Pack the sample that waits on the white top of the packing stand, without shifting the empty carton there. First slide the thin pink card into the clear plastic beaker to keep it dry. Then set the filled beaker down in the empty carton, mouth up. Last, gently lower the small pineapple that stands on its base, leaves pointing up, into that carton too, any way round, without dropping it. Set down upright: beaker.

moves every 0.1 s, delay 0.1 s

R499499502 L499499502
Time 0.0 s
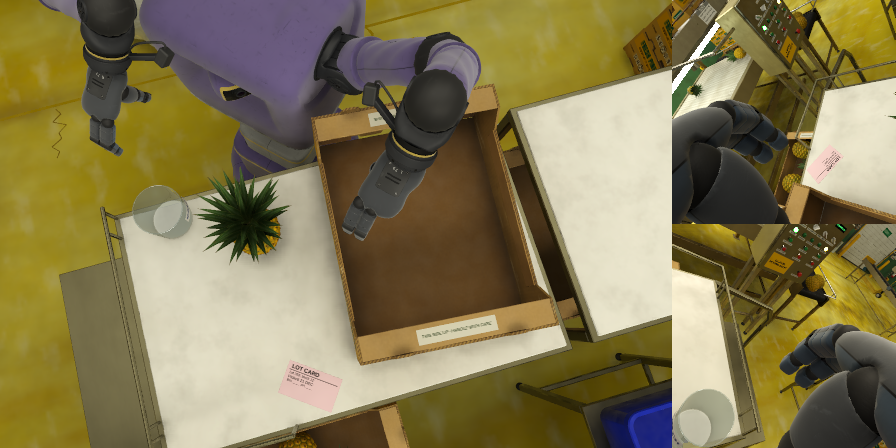C580 R413706330500600500451500413083t517489604i526592607m507592607e380703396 L513685291500600500550500587083t517511604i526408607m507408607e544698353

R499497502 L500497503
R500492503e501493501 L500491503e500494498
R500485503e501486502 L500484503e501488498
R500479503e502480503 L500479503e501482499
R500476503e504478503 L500475503e497478499
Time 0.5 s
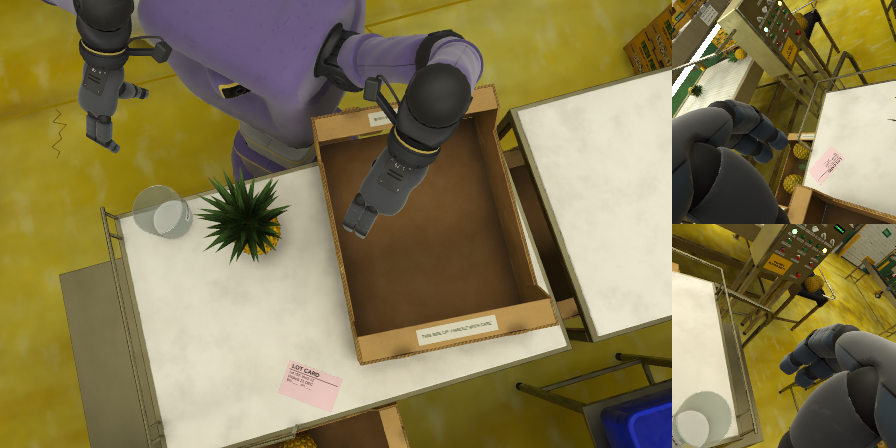C580 R413700330500600500451500413083t517489604i526592607m507592607e381698397 L513680292499600500550500587083t517511604i526408607m507408607e544693353

R500471502e508476503 L499470503e492475498
R499472502e507477503 L498472502e492476498
R499476502e504478502 L499476501e496478499
R499478502e502479501 L499478501e499479499
R500478502e502479501 L500477502e500479499
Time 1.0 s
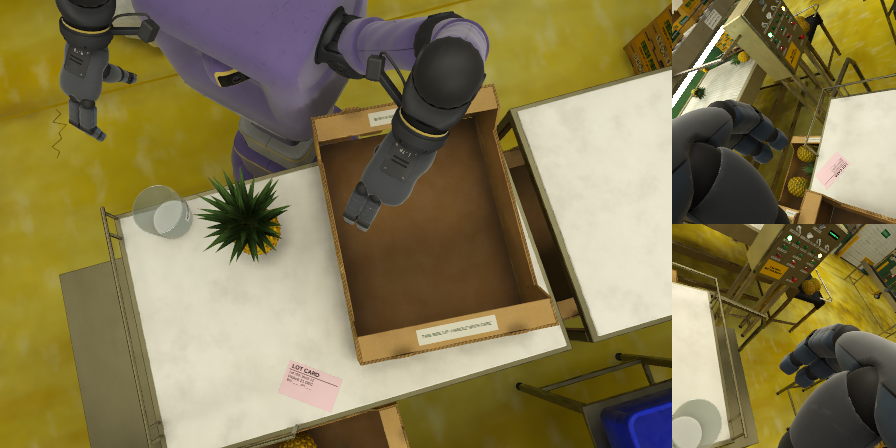C580 R413687330500600500451500413083t517489604i526592607m507592607e383685399 L513666292500600500550500587083t517511604i526408607m507408607e541681352

R500477502e503479501 L500476502e499478499
R499477502e502479501 L499477502e499479499
R499477502e502479501 L498477502e499479499
R499478502e501479501 L499477502e499479499
R499479502e501479500 L499478502e500479500
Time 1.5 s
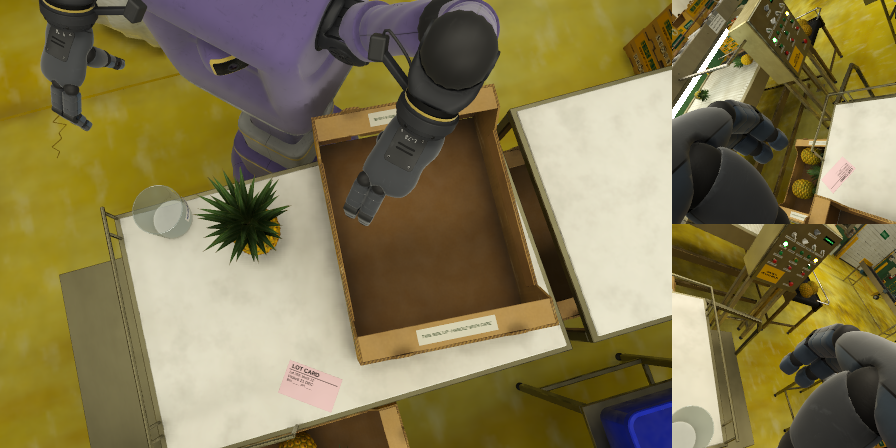C580 R413674330500600500451500413083t517489604i526592607m507592607e384673399 L513653291500600500550500587083t517511604i526408607m507408607e541669352

R499478502e501479500 L499478502e500480499
R499479502e500479500 L499479502e501480499
R499483502e497481500 L499482502e506482499
R499489502e496486499 L500488502e507488499
R499495502
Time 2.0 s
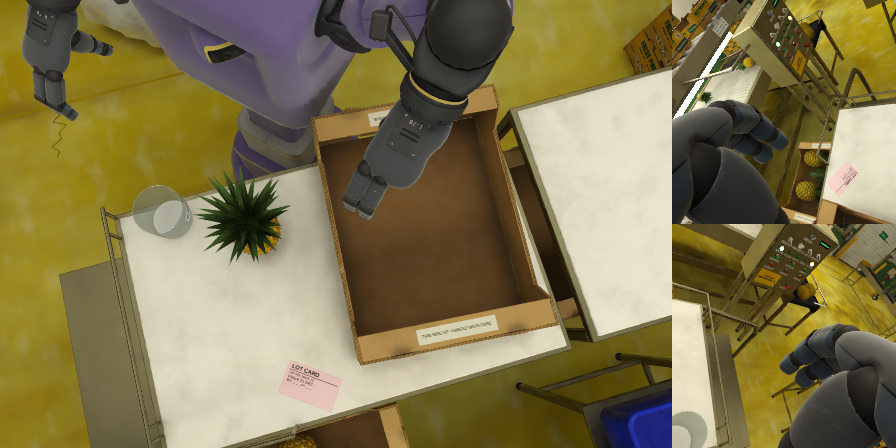C580 R413666330500600500451500413083t517489604i526592607m507592607e383663400 L513645291500600500550500587083t517511604i526408607m507408607e543659352

hold
R499498502
hold
hold
L499498503
hold
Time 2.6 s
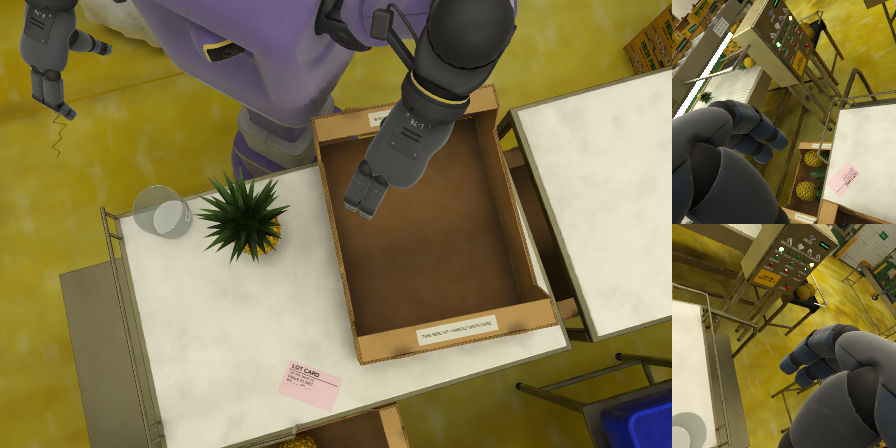C580 R413666330500600500451500413083t517489604i526592607m507592607e383663400 L513645291500600500550500587083t517511604i526408607m507408607e543659352

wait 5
R500500502500500499500
R501502500499499497500
R503506497499498494500
R505509495499498491500e492505497
R507512494499497488500e490505497
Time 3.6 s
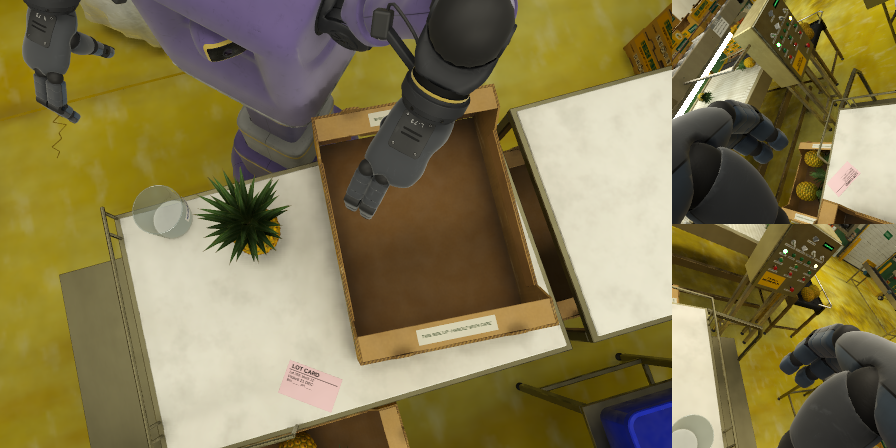C580 R415668328508600499453503412083t517489604i526592607m507592607e380664399 L513645291500600500550500587083t517511604i526408607m507408607e543659352

R510515493499497485500e486509496
R513517493500497482500e483512495
R515519494501497478500e480515494
R517520496502498475500e478517495
R519520498503499471500e476520495
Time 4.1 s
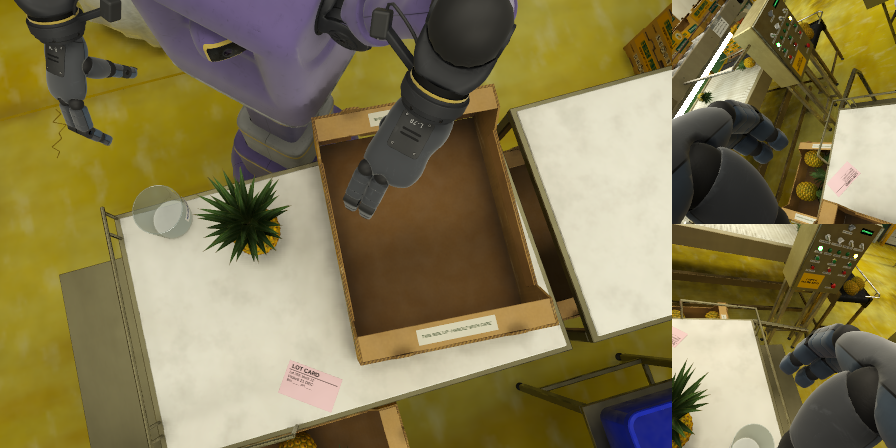C580 R422677324538592501461517410083t517489604i526592607m507592607e371671396 L513645291500600500550500587083t517511604i526408607m507408607e543659352

R520518501506501468500e475522496
R519517504509502465500e473525497
R518514507511504462500e471527498
R515511509514506460500e471530499
R511508510518507460500e472532501
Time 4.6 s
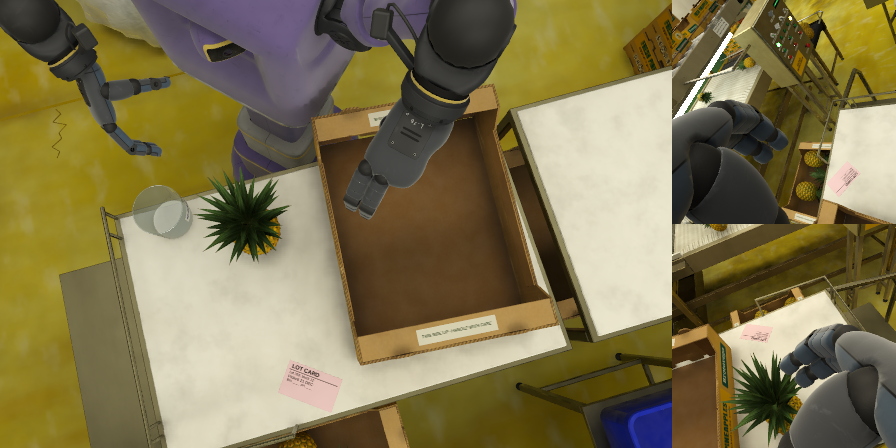C580 R434685324586551508479550416083t517489604i526592607m507592607e356684396 L513645291500600500550500587083t517511604i526408607m507408607e543659352

R506506510522508459500e473534503
R501504509525509458500e474534506
R495504507528511458500e475535508
R489506505531512458500e476536510
R483509503533512459500e477535513
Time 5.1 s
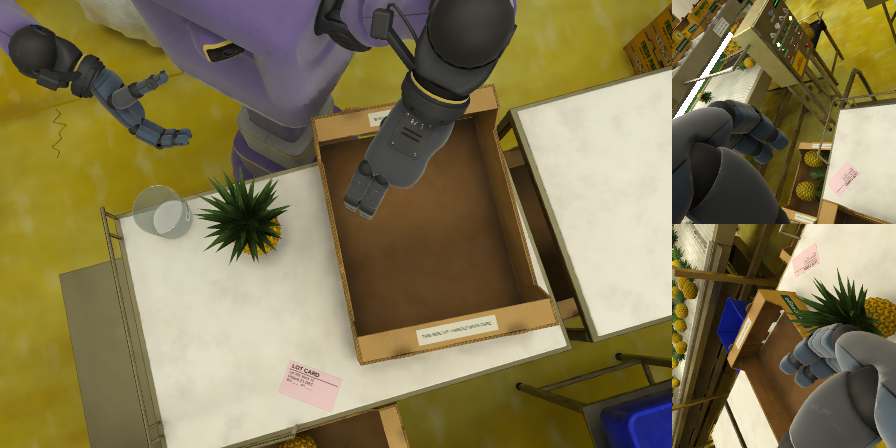C580 R435687327594467492526584453083t517489604i526592607m507592607e342702399 L513645291500600500550500587083t517511604i526408607m507408607e543659352

R478514501535512461500
R475518500535513463500
R474524500536513464500
R473529500536513466500
R473534501536512468500
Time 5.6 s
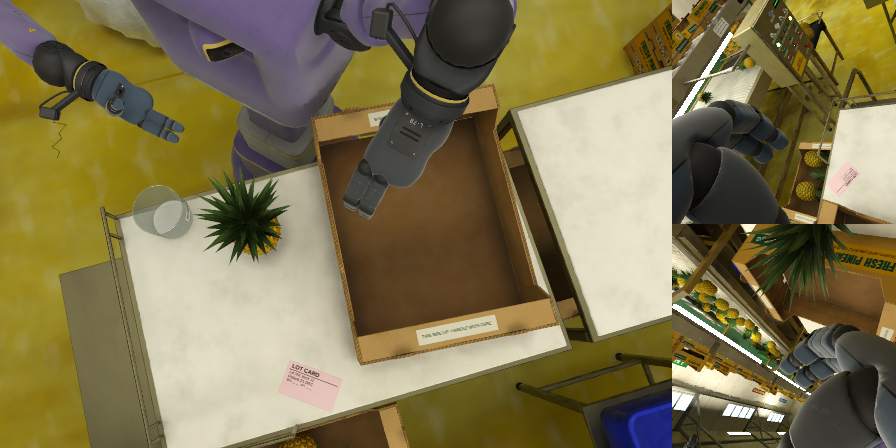C580 R422696325554437444571569491083t517489604i526592607m507592607e332719408 L513645291500600500550500587083t517511604i526408607m507408607e543659352

R474538503535512470500
R477541506532512474500
R480541509530511477500
R483540512528510479500
R486537513525510482500
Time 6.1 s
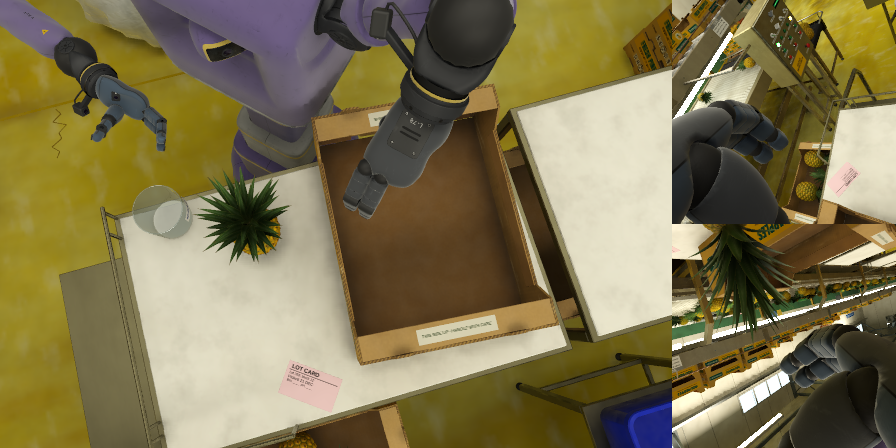C580 R408719326510468406596526502083t517489604i526592607m507592607e328730419 L513645291500600500550500587083t517511604i526408607m507408607e543659352

R488534513522509485500
R491529513519507488500
R493523512515506490500
R495517510511505493500
R497511508508503495500
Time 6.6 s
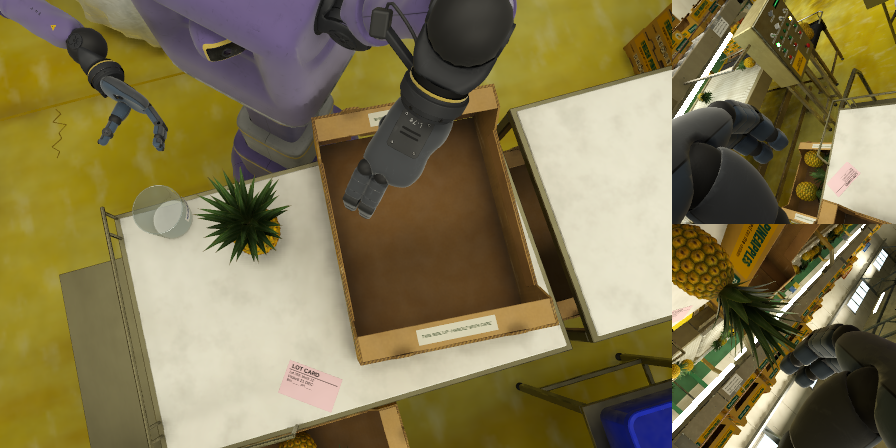C580 R402737332493503400600503493083t517489604i526592607m507592607e326735425 L513645291500600500550500587083t517511604i526408607m507408607e543659352

R498505505
hold
R501499501500500500500
hold
hold
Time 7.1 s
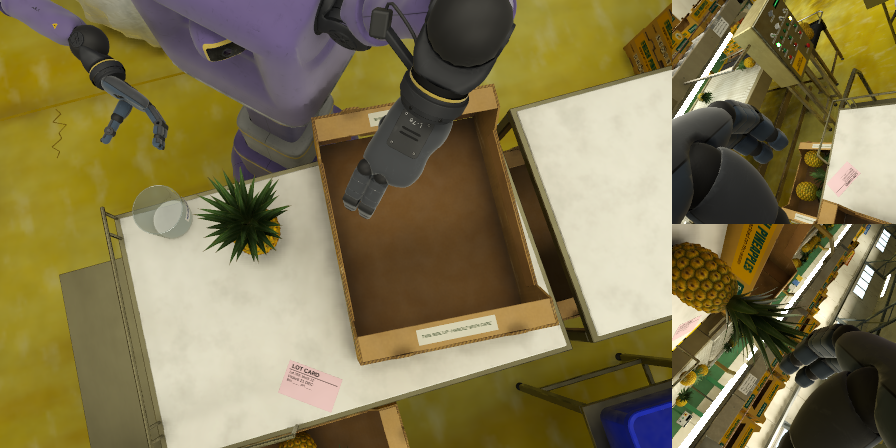C580 R402739334491509401600500491083t517489604i526592607m507592607e326736425 L513645291500600500550500587083t517511604i526408607m507408607e543659352

R500498502
hold
Rt500497499i500503499m500503499
Rt500491496i500509495m500509495
Rt500485491i500516490m500515491
Rt500484488i500517487m500516488
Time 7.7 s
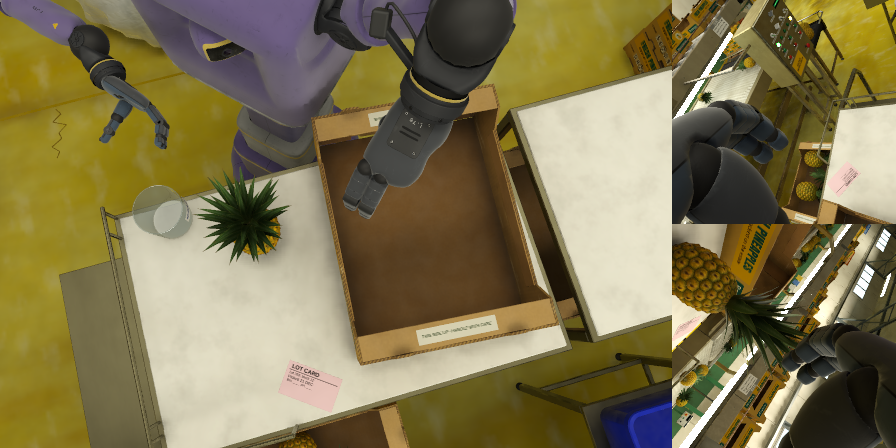C580 R402739334491509401600500491083t517481601i526600602m507600602e326735425 L513645291500600500550500587083t517511604i526408607m507408607e543659352

Rt498488490i500513490
Rm500507494
Rt501497496
Rt502499498
hold
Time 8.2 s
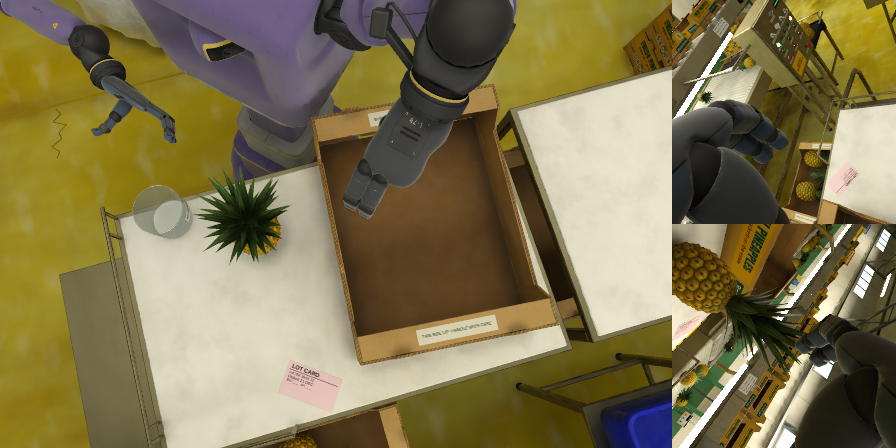C580 R402739334491509401600500491083t517469590i526613592m507613592e326735425 L513645291500600500550500587083t517511604i526408607m507408607e543659352

R507505501
R517513500
R528521500
R536526499
R539529499
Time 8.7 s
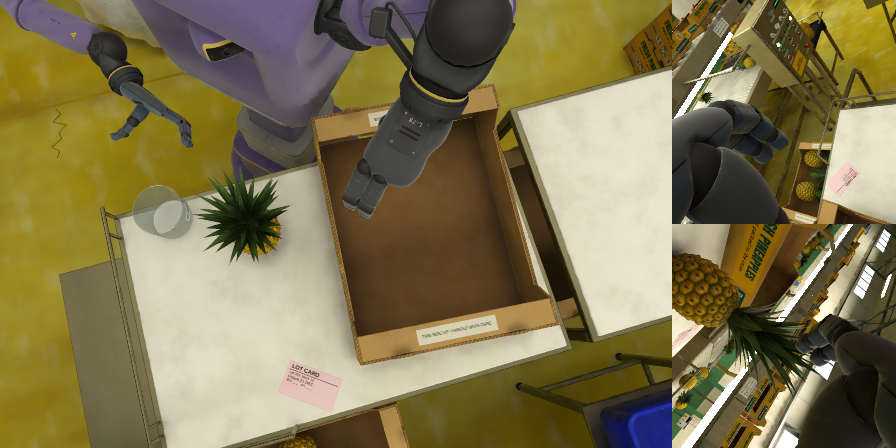C580 R414749333491509401600500491083t517469590i526613592m507613592e332746418 L513645291500600500550500587083t517511604i526408607m507408607e543659352

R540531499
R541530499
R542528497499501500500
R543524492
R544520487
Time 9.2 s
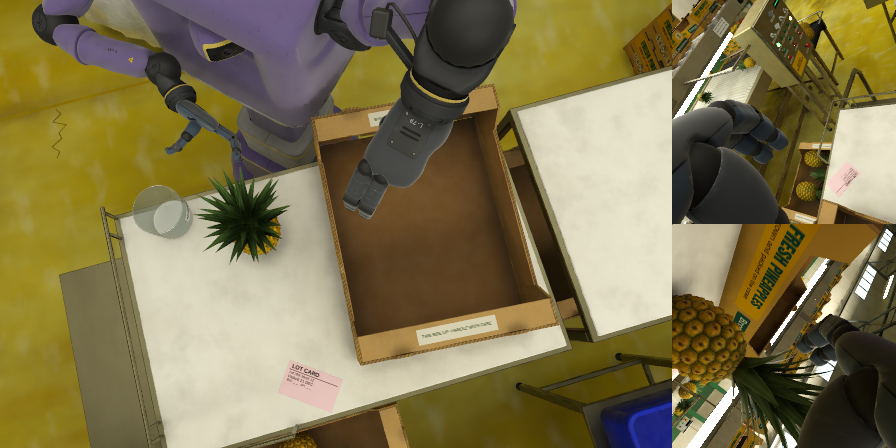C580 R437765329490508401599500490083t517469590i526613592m507613592e351766408 L513645291500600500550500587083t517511604i526408607m507408607e543659352

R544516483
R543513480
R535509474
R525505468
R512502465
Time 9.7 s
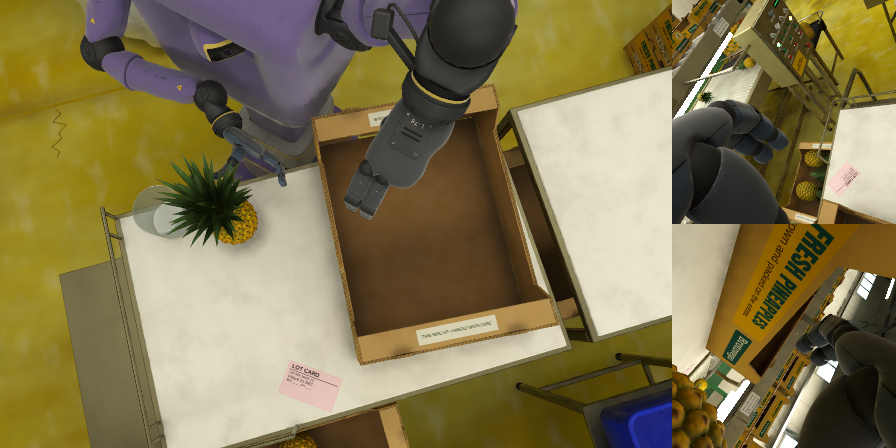C580 R455771316490508401599500490083t517469590i526613592m507613592e372771397 L513645291500600500550500587083t517511604i526408607m507408607e543659352

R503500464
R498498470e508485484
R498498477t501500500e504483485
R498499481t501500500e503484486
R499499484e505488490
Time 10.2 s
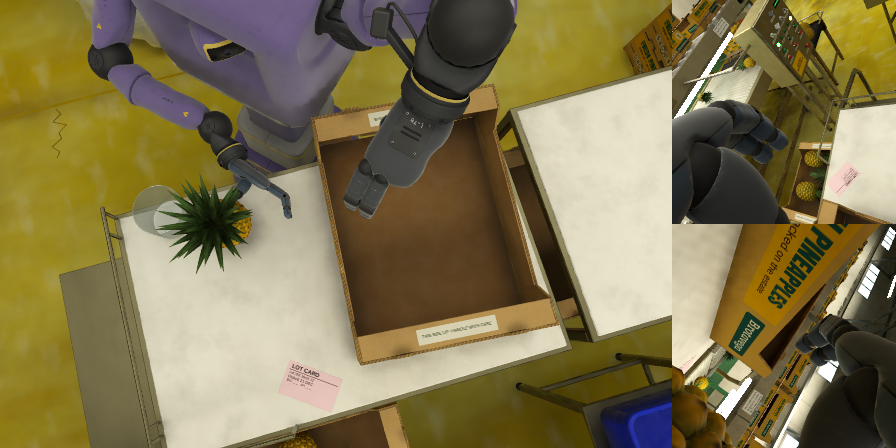C580 R456770300490508401599500490083t515469590i526613592m507613592e377764389 L513645291500600500550500587083t517511604i526408607m507408607e543659352

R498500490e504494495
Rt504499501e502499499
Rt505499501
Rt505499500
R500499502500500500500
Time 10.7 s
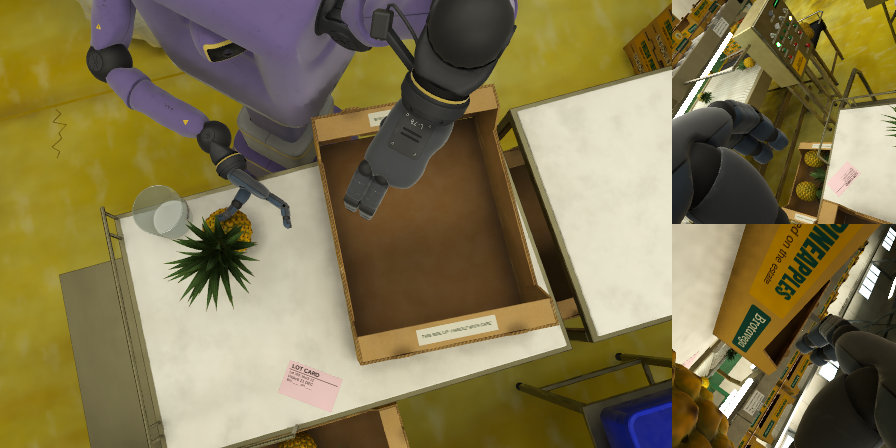C580 R455771297490508401599500490083t519469591i526613592m507613592e378762387 L513645291500600500550500587083t517511604i526408607m507408607e543659352

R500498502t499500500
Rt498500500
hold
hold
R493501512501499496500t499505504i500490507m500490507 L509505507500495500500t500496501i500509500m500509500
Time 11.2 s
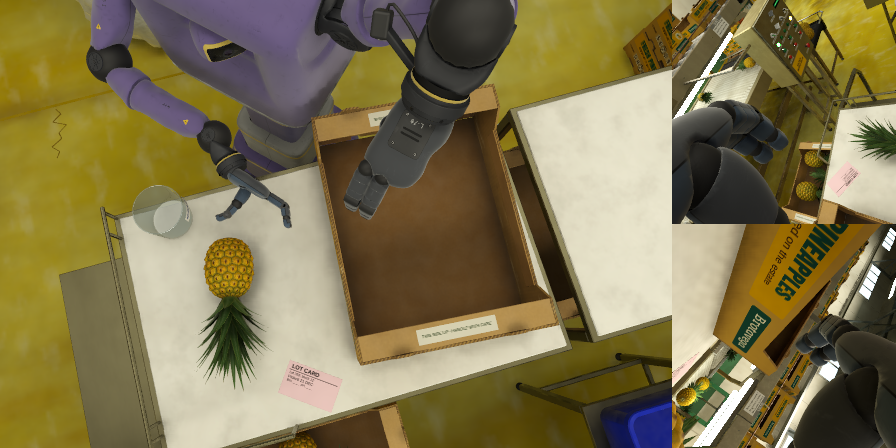C580 R455771298490509401600500490083t517469591i526613592m507613592e378762387 L513645291500600500549500587083t517511604i526408607m507408607e543659352

R486504523502498491500t499511508i500488509m500488509 L520512511500490500500i500510500m500510500
R480507534503497487500t500510508i500488509m500488509 L531517516500486500500t500492501i500505500m500505500
R477508540504496485500t500508506i500489508m500489508 L536520519500483500500
R475509541504496483500i500488506m500488506 L537523519501481500500t500490501i500505500m500502500
R476510538504496483500t500504502i500488504m500488504 L537523518501481500500t500498500i500502500e530521519
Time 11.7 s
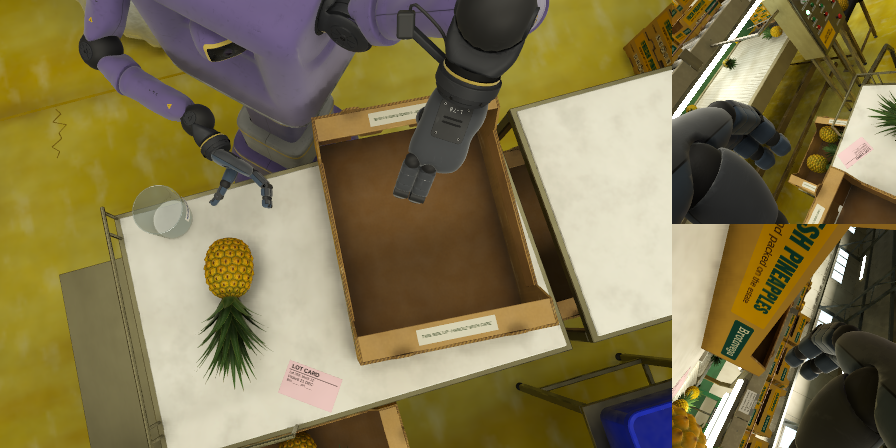C580 R445775314499516401597478495083t517481600i526596605m507596605e366775404 L529655298499600501525499597070t517501606i526416607m507416607e561669359

R478511533504496483500t500505503i500488502m500488502 L537523517501481499500t500492501i500507500m500504500e526517526
R481511528504497483500t500507504i500488501m500488501 L538523518501481499500t500502500i500501500m500501500e523514531
R485511523504497482500t500508503i500489500m500489500 L537523517501482500500i500499500m500499500e520512533
R487511519504496482500t500514503i500496500m500496500 L537524516500482501500i500498500m500498500e518512534
R488511516504496483500t500515502i500496500m500496500 L535527512499481502500i500499500m500499500e517518529
